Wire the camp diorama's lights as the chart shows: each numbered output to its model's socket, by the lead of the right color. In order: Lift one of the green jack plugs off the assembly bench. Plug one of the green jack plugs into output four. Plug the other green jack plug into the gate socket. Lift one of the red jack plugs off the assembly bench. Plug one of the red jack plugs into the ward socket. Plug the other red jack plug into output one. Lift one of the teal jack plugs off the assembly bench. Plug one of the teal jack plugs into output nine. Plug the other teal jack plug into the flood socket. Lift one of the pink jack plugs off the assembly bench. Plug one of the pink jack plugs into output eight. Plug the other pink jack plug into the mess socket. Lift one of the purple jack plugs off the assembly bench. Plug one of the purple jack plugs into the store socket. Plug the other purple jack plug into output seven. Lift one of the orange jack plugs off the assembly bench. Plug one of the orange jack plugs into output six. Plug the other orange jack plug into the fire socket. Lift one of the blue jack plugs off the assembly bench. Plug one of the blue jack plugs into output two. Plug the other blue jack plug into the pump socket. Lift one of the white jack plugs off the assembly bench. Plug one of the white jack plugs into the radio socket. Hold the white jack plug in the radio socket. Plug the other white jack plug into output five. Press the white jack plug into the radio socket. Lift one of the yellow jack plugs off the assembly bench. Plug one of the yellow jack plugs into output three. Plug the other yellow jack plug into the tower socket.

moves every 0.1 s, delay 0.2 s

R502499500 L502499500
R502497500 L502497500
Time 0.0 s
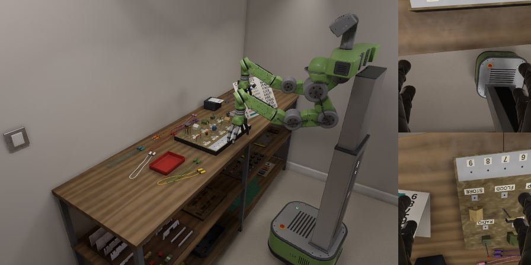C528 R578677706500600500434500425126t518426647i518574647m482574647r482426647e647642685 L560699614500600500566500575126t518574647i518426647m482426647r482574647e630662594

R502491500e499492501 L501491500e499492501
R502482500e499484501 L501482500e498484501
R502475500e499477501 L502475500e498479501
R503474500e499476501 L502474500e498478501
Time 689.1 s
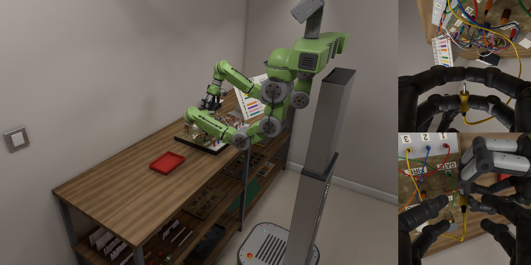C528 R515665641470594484439468428035t518475647i518526647m482527646r482474647e601637625 L517677636539543582409532527000t518506630i518495630m482488628r482511629e558664545

R496502503t500501500r500501500
R499500500t500504499i500495499m500495499r500505499
Rt500501500i500499500m500499500r500501500
Rt500501500i500498500m500499500r500502500
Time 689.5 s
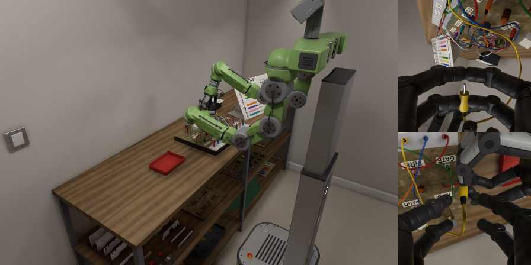C528 R512666643469594484439468428029t518478646i518523647m482524646r482477646e598637626 L517677636539543582409532527000t518506630i518495630m482488628r482511629e558664545

Rt500504499i500494499m500495499r500505499
Rt500499500i500499500m500500501r500500501
Rt500503499i500495499m500495499r500505499
Rt500498501i500503501m500501501r500498501
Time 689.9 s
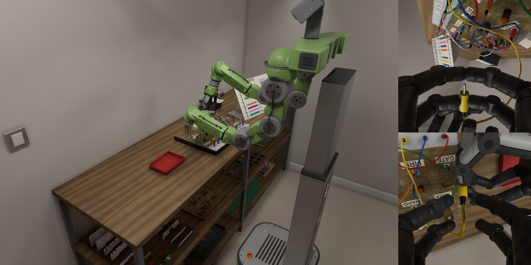C528 R512666642469594484439468428021t518481646i518519646m482520645r482481646e598637626 L517677636539543582409532527000t518506630i518495630m482488628r482511629e558664545

hold
Rt500498501m500502501
hold
hold
R502498500
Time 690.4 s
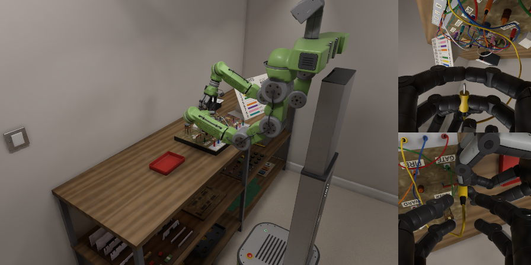C528 R512666643469594484439468428024t518480646i518520646m482520646r482480647e598637626 L517677636539543582409532527000t518506630i518495630m482488628r482511629e558664545

R503497500
R502498500
hold
hold
hold
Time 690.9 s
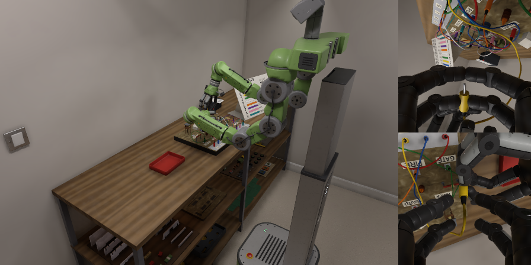C528 R512666643469594484439468428025t518480646i518520646m482520647r482480647e598637626 L517677636539543582409532527000t518506630i518495630m482488628r482511629e558664545

Rt500504500i500495500m500495500r500505500
hold
Rt500505500m500495500r500505500
Rt500504500i500495500m500495500r500505500
Rt500504500i500495500m500495500r500505500
Rt500504500i500495500m500495500r500505500
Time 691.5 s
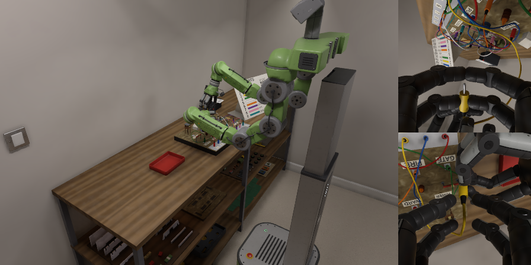C528 R512666643469594484439468428017t518483646i518516646m482516647r482484647e598637626 L517677636539543582409532527000t518506630i518495630m482488628r482511629e558664545

Rt500504500i500495500m500495500r500505500
Rt500504500i500495500m500495500r500505500
Rt500505500i500495500m500495500r500505500
Rt500499500i500499500m500495500r500505500
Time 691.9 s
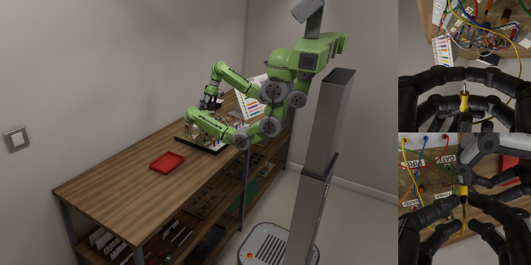C528 R512666643469594484439468428007t518488646i518511647m482511647r482489647e598637626 L517677636539543582409532527000t518506630i518495630m482488628r482511629e558664545

Rt500503499i500495498m500497498r500504498
Rt500508497i500489496m500491496r500510496
Rt500512495i500484493m500486493r500514493
hold
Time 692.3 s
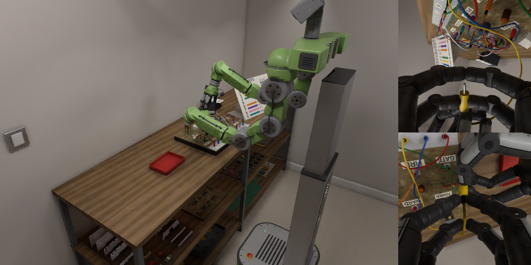C528 R512666643469594484439468428004t518489647i518509647m482507647r482493647e598637626 L517677636539542582409532527000t518506630i518495630m482488628r482511629e558664545

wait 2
Rm500502500r500498500
hold
Rm500502500r500498500
Rm500503500r500497500
hold
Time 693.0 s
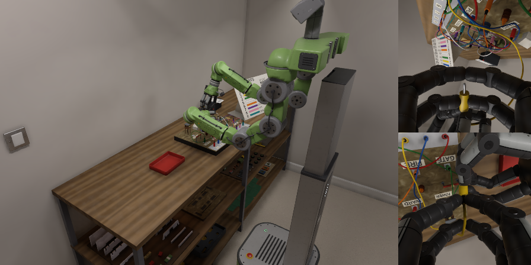C528 R512666643469594484439468428001t518491647i518508647m482507646r482493646e598637626 L517677636539542582409532527000t518506630i518495630m482488628r482511629e558664545

hold
Rm500503500r500497500
hold
hold
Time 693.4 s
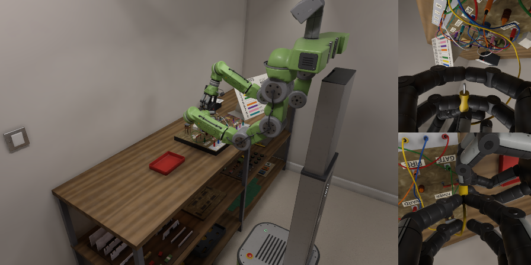C528 R512666643469594484439468428001t518491647i518508647m482510646r482490646e598637626 L517677636539542582409532527000t518506630i518495630m482488628r482511629e558664545

hold
Lt500496498i500508495m500505498r500495498
L501498499t500508502i500493503m500493504r500506504
Lt500524508i500474508m500480509r500521509
L500498498t500530508i500469508m500474509r500526509
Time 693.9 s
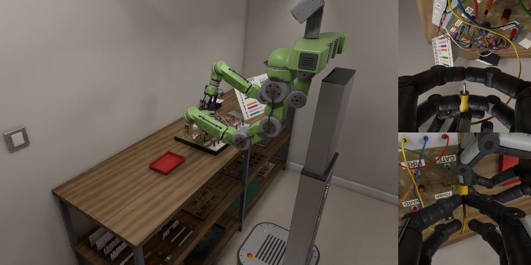C528 R512666643469594484439468428001t518491647i518508647m482512646r482488646e598637626 L517677636539543582409532527000t518506630i518495630m482488629r482512629e558664545

L498497494i500473506m500479506
L496494489r500511502
L495492486
L493490483
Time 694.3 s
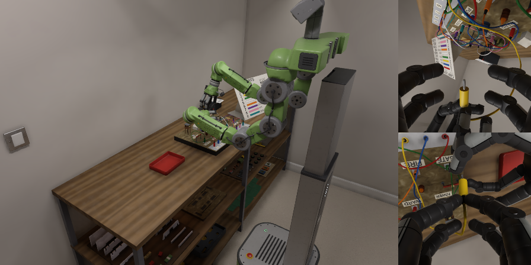C528 R512666643469594484439468428001t518491647i518508647m482512646r482488646e598637626 L516676634539542582409532527054t518536638i518466639m482465638r482535638e557664544

L490486477
R500500502 L488483471500499501500
R493508516505499503500 L486478468499493502500t500501500
R484516530511499507500 L487473468498485503500
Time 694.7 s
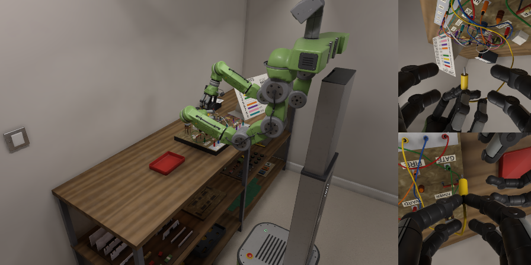C528 R512666643469594484439468428001t518491647i518508647m482512646r482488646e598637626 L512671626538543582409531526059t518537638i518462639m482462638r482538639e556663542

R478517534516503509500 L491466472496480503500
R474517531520507509500 L495460477494478502500
R473524522521506507500 L500457484491477500500
R474533513521503505500 L503457491489477498500
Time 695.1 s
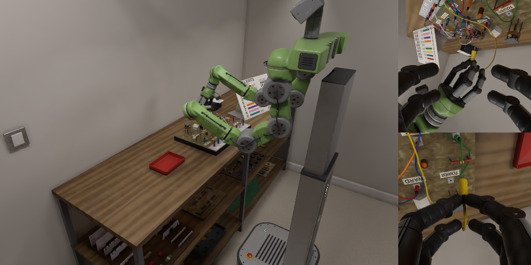C528 R504672655461592501440475424001t518491647i518508647m482512646r482488646e596641628 L506659613516548586404528503060t518538638i518462639m482462638r482538639e561662536

R477540506520498503500 L504460498489478497500
R482544502518494501500 L503463503490478496500
R490545500512496500500 L501464507490477497500
R497541500 L499465508491476498500
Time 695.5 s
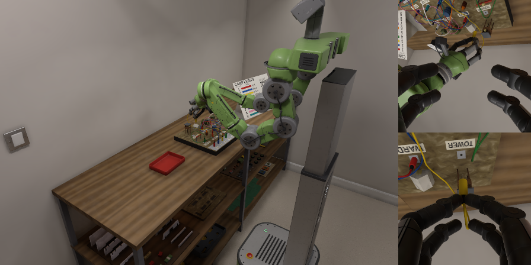C528 R493687661456586526440494420001t518491647i518508647m482512646r482488646e593648624 L506642610490561579410529466060t518538638i518462639m482462638r482538639e565657536

R501531499 L498465508492476500500
R502521499 L497465509493476502500
R501510499 L495466507493477505500
Rm500502499r500498499 L493467505492477508500
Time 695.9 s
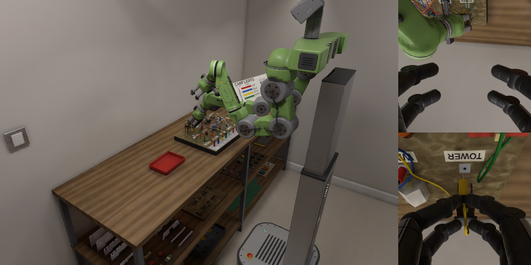C528 R491703661456584531442500419001t518491647i518508647m482512646r482488646e593653622 L504628612466570562429524434060t518538638i518462639m482462638r482538639e562647544

R501503500 L492470503489479510500
L492473501488483510500
Rm500503500r500497500 L496483500492490507500
Rm500505501r500495501
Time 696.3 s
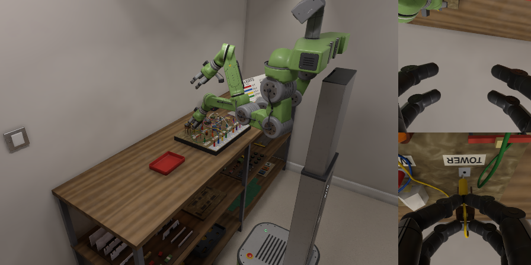C528 R491704661455584532442500419001t518491647i518508647m482512645r482489644e593654622 L500614613441572537452506412060t518538638i518462639m482462638r482538639e561636557

Rm500506502r500494502
hold
hold
hold
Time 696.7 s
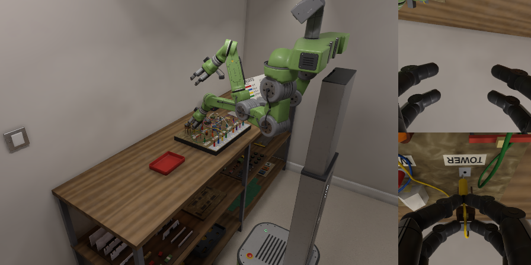C528 R491704661455584532442500419001t518491647i518508647m482514644r482487644e593654622 L499611613436571530457500410060t518538638i518462639m482462638r482538639e562633562

R500502500499501500500
R499503499498502501500
R499505499m500505501r500494501
R499508500m500506502r500494502
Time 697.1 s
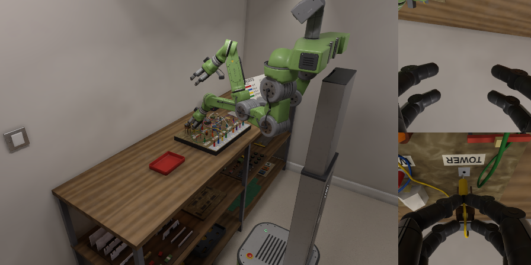C528 R491704661455584532441499419001t518491647i518508647m482515645r482486645e593654622 L499611613436571530457500410060t518538638i518462639m482462638r482538639e562633562

R498510501
R497512503m500506502r500494502 L499500500
R497514503
R498516503
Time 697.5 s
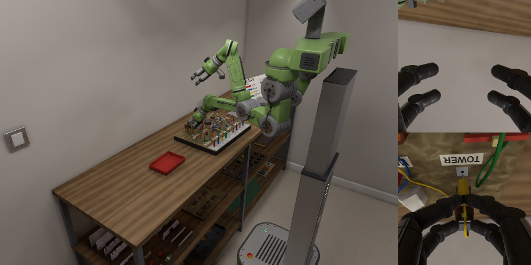C528 R490704661454583532440498420001t518491647i518508647m482515644r482485644e593654622 L500611613436571530457500410060t518538638i518462639m482462638r482538639e562633562

hold
hold
hold
hold
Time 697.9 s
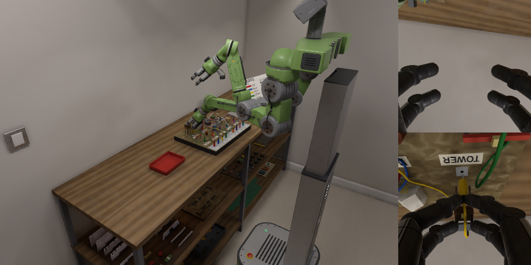C528 R490705661453582533440498420001t518491647i518508647m482515643r482484642e593654622 L500611612436570531457500410060t518538638i518462639m482462638r482538639e562633562

R498511502
R498508503
R498504503
R498501503
R498500503
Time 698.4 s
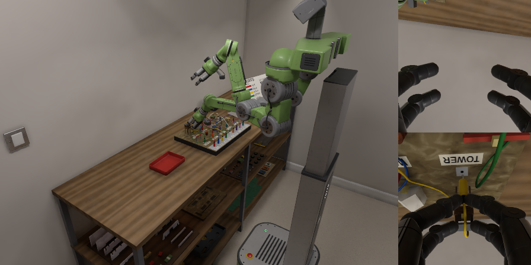C528 R490705661454583532440498420001t518491647i518508647m482515643r482484643e593654622 L499611613436571530457500410060t518538638i518462639m482462638r482538639e561633562

Rm500506502r500494502
hold
hold
R501504500499501500500m500506502
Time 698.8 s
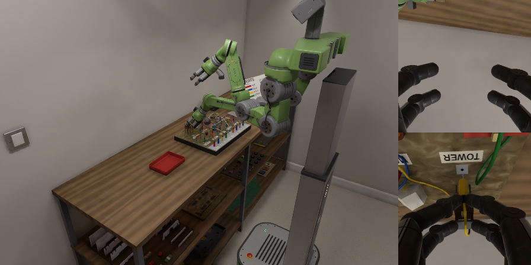C528 R490704661454583532440498420001t518491647i518508647m482516644r482483643e593653622 L499611613436571530457500410060t518538638i518462639m482462638r482538639e561633562

R503504499
hold
hold
hold
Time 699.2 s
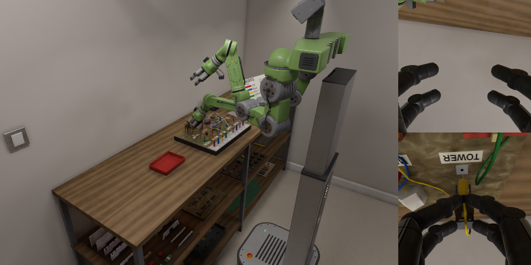C528 R490704661454583532440497420001t518491646i518508647m482518644r482482643e593654622 L499611613436571530457500410060t518538638i518462639m482462638r482538639e561633562

R503506499500501499500
R504508498500501500500
R502510499
R500511502500500499500m500506501r500494501
R500512502m500506501r500494501
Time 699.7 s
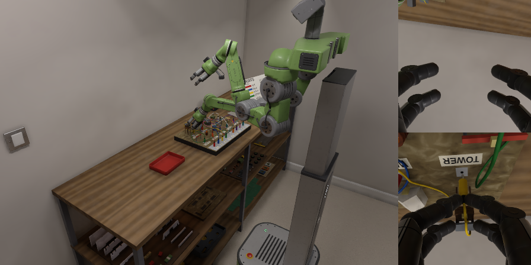C528 R491705661453582532439497421001t518491646i518508647m482518644r482479645e594655621 L499611613436571530457500410060t518538638i518462639m482462638r482538639e562633562

R501514502r500494501
Rr500494501
Rm500505502r500494501
Rm500505502r500495501
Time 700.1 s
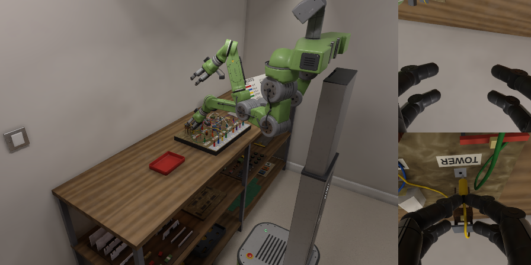C528 R490706661452582533439496421001t518491646i518508647m482518640r482473646e594655621 L499611613436571530457500410060t518538638i518462639m482462638r482538639e562633562

hold
hold
R503506501
R503502501
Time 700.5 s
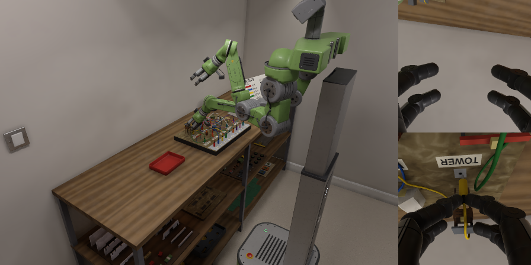C528 R490706661452582532439496421001t518491646i518508647m482518638r482468647e594655621 L499611613436571530457500410060t518538638i518462639m482462638r482538639e561633562

R501495501m500505502
R501492500m500505502
R502492499m500505502
Rm500504501
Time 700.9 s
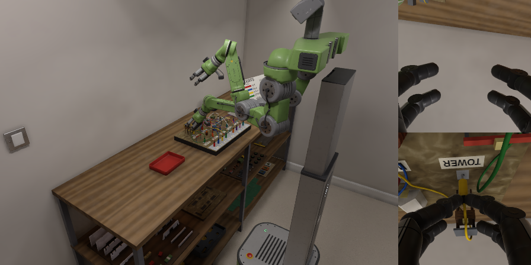C528 R490706661454583532439497421001t518491646i518508647m482523642r482468647e594655621 L498612614436571530457500410060t518538638i518462639m482462638r482538639e562633562

Rm500503501
hold
hold
R502500500500500501500
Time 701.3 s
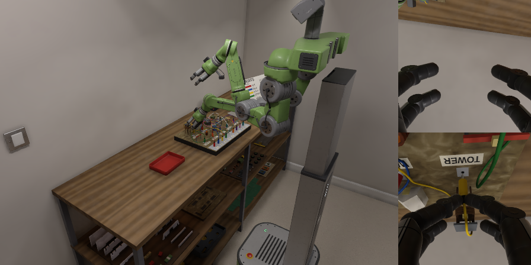C528 R491705661454583532439497421001t518491646i518508647m482528644r482468647e594654621 L499611613436571530457500410060t518538638i518462639m482462638r482538639e562633562

R503500499
R503500498501501501500
hold
hold
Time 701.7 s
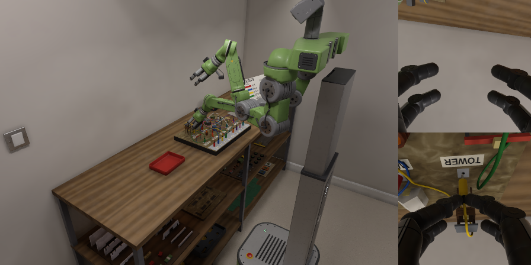C528 R491705661454583532439497421001t518491646i518508647m482529644r482468647e594655621 L499611613436571530457500410060t518538638i518462639m482462638r482538639e562633562

hold
R501499500
hold
R500500500
R499503500500500501500
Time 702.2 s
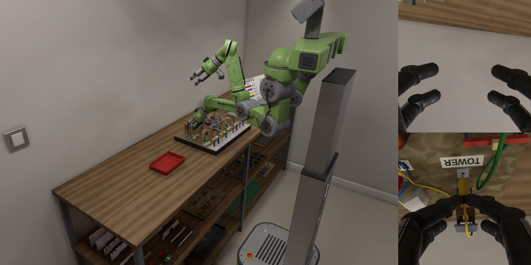C528 R491705661454582533438497421001t518491646i518508647m482529644r482468647e595655621 L499611613436571530457500410060t518538638i518462639m482462638r482538639e562633562

R498504501
R497504502
R498504502
R500506501
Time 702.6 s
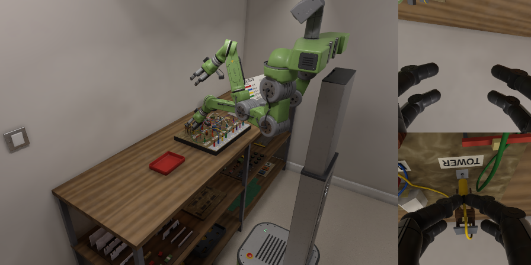C528 R490706661453582533438497421001t518491646i518508647m482529644r482468647e594655621 L499611613436571530457500410060t518538638i518462639m482462638r482538639e562633562

R501504500
hold
R502502499
hold
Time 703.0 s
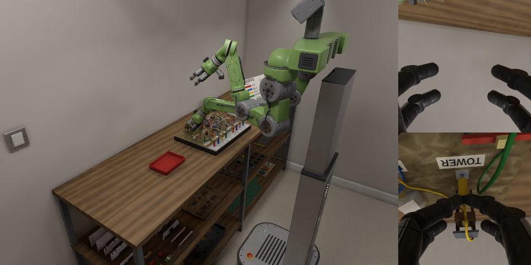C528 R489708662453582533438497421001t518491646i518508647m482529644r482468647e593655621 L499611613436571530457500410060t518538638i518462639m482462638r482538639e562633562

hold
R502504499
R502506499
R503509499
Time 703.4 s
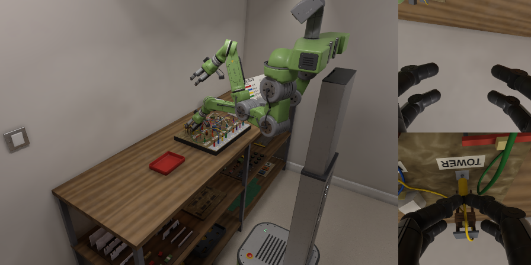C528 R489708662453582533438497421001t518491646i518508647m482529644r482468647e593655621 L499611613436571530457500410060t518538638i518462639m482462638r482538639e562633562

R502510499
R503513499
R503514499m500502501
R503514500
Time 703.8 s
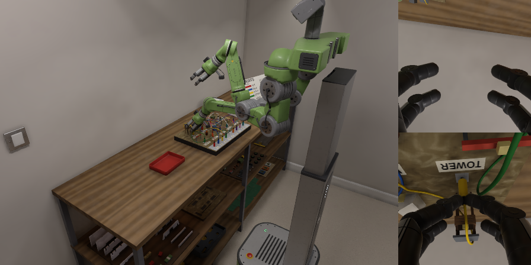C528 R489709662453582533438496421001t518491646i518508647m482529644r482468647e593655621 L499611613436571530457500410060t518538638i518462639m482462638r482538639e562633562

hold
Rm500502501
Rt500506498i500491497
R502509500t501489501i500510500m500490502r500512500
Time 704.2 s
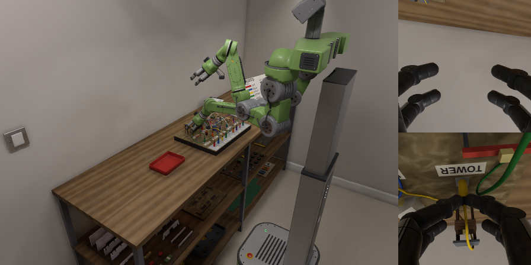C528 R490711662453581533438496421001t518491646i518508646m482530645r482468647e593655621 L499611613436571530457500410060t518538638i518462639m482462638r482538639e562633562

R502507500t501480500i500522499m500495501r500507500
R502504499t501474500i500531499m500501501r500499500
R502495499501500501500t500476500i500535498m500511500r500489500
R505491497t500483500i500534496m500516500r500483500
R509490494t500486500i500517499m500518499r500482499
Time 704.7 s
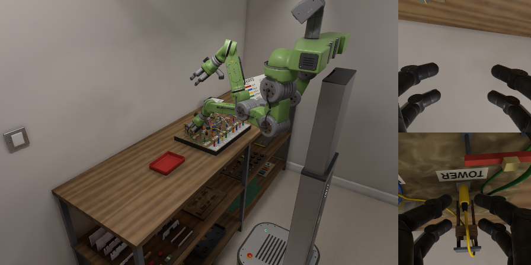C528 R490713662453582533438497421035t519473646i518525646m482526647r482474647e593656621 L498612613436571530457500410060t518538638i518462639m482462638r482538639e562633562

R511490492t500486500i500509501m500518499r500482499
R513489491t500490500i500501503m500513500r500487500
R514489490
R514486490m500503500r500497500
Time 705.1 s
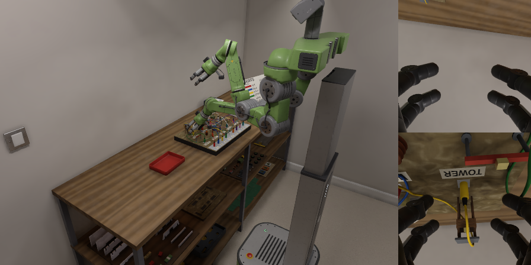C528 R493709660453581534438497421085t519453646i518553644m482545647r482455647e597657620 L499611613436571530457500410060t518538638i518462639m482462638r482538639e562633562

R513480491
R512470493
R512462497500499499500e503499500
R518462507499498498500e504498504
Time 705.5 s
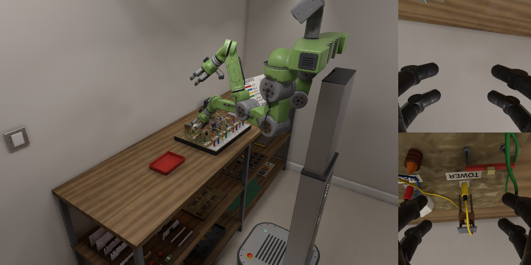C528 R498702656452581534439497421090t519447646i518554647m482553647r482447647e603659618 L499611613436571530457500410060t518538638i518462639m482462638r482538639e562633562

R526468519498496498500e509496509 Le499500502
R533479529498494498500
R538489535498494498500
R542492536498494498500
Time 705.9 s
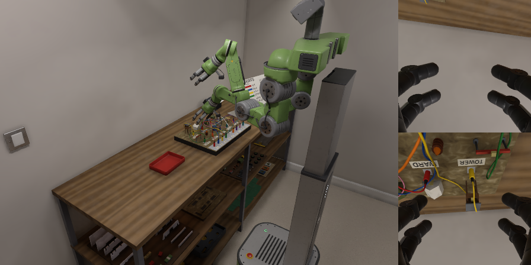C528 R506688658453582531441497419090t519447646i518554647m482553647r482447647e607658619 L499611613436571530457500410060t518538638i518462639m482462638r482538639e561633562

R543490534498495498500
R543490532498496499500
R543490530499496500500
R544491530499497499500
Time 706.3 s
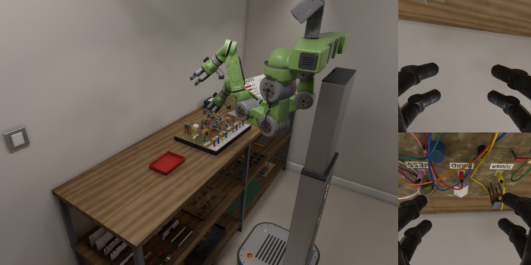C528 R523683673452584524449495414090t519447646i518553647m482553647r482447647e616659623 L499611614436571530457500410060t518538638i518462639m482462638r482538639e561633562

R545491530
R545492530
R544493531500500500500
R544494531
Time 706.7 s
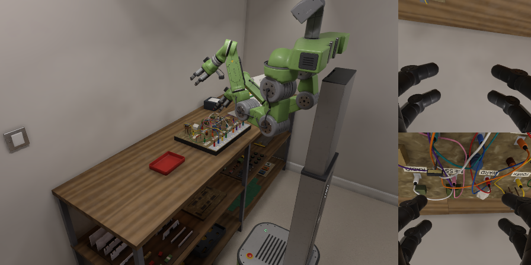C528 R542679686451585521452494412090t519447646i518553647m482553647r482447647e623659626 L499611613436571530457500410060t518538638i518462639m482462638r482538639e561633562

R544494530
R545495528501500499500
R546496527502499500500
R546497527503499500500
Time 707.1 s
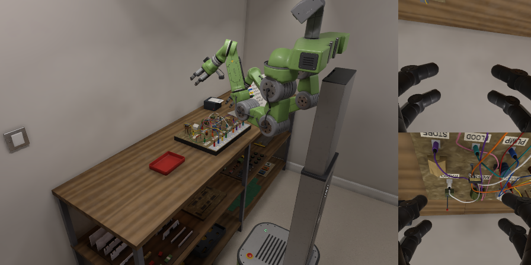C528 R560677700451585520453494412090t519447646i518553647m482553647r482447647e629658629 L499611614436571530457500410060t518538638i518462639m482462638r482538639e561633562

R546497527503498500500
R546497526504498501500
R544497523505497501500
R528498513
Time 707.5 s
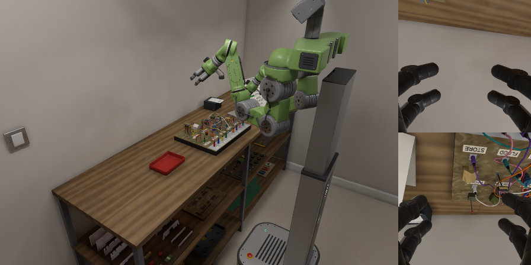C528 R580675712450584522455496411090t519447646i518553647m482553647r482447647e634657633 L499611613436571530457500410060t518538638i518462639m482462638r482538639e561633562

hold
hold
hold
hold
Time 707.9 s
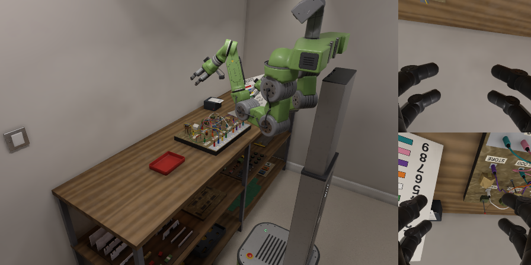C528 R592675719448582524458499409090t519447646i518553647m482553647r482447647e637656636 L499611614436571530457500410060t518538638i518462639m482462638r482538639e561633562

hold
R500498498
hold
hold
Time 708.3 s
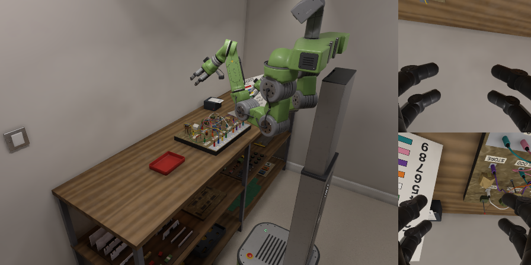C528 R592675719448582524457500409090t519447646i518553647m482553647r482447647e637656636 L499611614436571530457500410060t518538638i518462639m482462638r482538639e561633562

hold
hold
hold
hold
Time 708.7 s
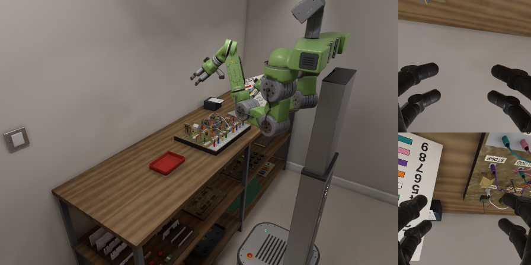C528 R592675719448582524457500410090t519447646i518553647m482553647r482447647e637656636 L499611614436571530457500410060t518538638i518462639m482462638r482538639e561633562

hold
hold
hold
hold
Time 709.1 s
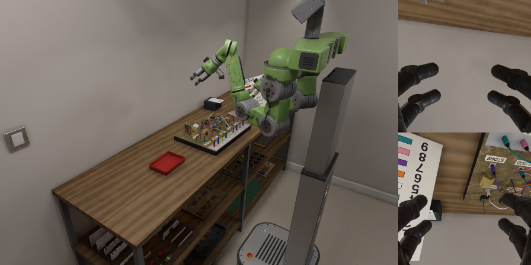C528 R592675719448582524457500410090t519447646i518553647m482553647r482447647e637656636 L499611614436571530457500410060t518538638i518462639m482462638r482538639e561633562

done
